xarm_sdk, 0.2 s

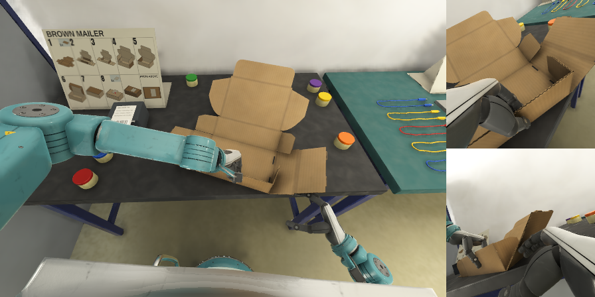R 315 -189 838, 27 94 -20, 91 -18 38, 72, tips 15 3 124, 20 90 125, 4 91 126. L 392 -17 858, -23 -21 -95, -93 33 15, 0, tips 14 -40 124, 20 -52 124, 2 -53 125. Base. Head 4 54. Camera 135 5 1369, 58 4 -81, 7 -100 0
right.set_servo_cartesian([315.4, -189.5, 838.1, 117.8, -64.6, 138.4])
right.set_gripper_position(639)
right.move_thumb(15.4, 3.0, 124.4)
right.move_index(19.8, 89.7, 125.4)
right.move_middle(4.0, 90.7, 125.7)
left.set_servo_cartesian([391.7, -17.2, 858.1, 170.9, -15.7, -106.9])
left.set_gripper_position(0)
left.move_thumb(13.9, -40.3, 123.9)
left.move_index(19.7, -52.5, 124.3)
left.move_middle(2.4, -53.2, 124.6)
base.move(0.0, 0.0, 0.0)
head.move(3.8, 54.2)

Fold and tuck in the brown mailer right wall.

right.set_servo_cartesian([324.7, -180.6, 849.9, 118.1, -55.4, 142.0])
right.set_gripper_position(646)
right.move_thumb(15.5, 2.9, 124.3)
right.move_index(21.9, 91.3, 125.4)
right.move_middle(4.0, 90.9, 125.7)
left.set_servo_cartesian([390.9, -16.3, 853.1, 170.4, -15.6, -106.6])
left.move_thumb(18.1, -72.4, 108.0)
left.move_index(19.6, -38.0, 117.7)
left.move_middle(4.3, -42.8, 119.6)
base.move(0.1, 0.2, 0.0)
